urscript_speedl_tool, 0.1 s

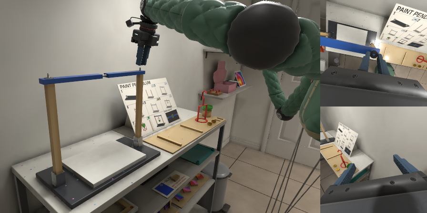R 549 57 1548, -94 34 -2, -15 -36 92, 110. L -73 67 857, -17 98 13, 61 0 79, 22. Base. Camera 465, 2 28 96, 100 -6 0

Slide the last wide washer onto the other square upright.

speedl(in_tool([-0.003, 0.003, 0.005, 0.00, 0.00, 0.00]), a=5) # right
rq_move(0) # right
speedl(in_tool([0.007, -0.005, 0.010, 0.00, 0.00, 0.00]), a=5) # left
rq_move(211) # left
set_base([0.000, 0.000, 0.00])
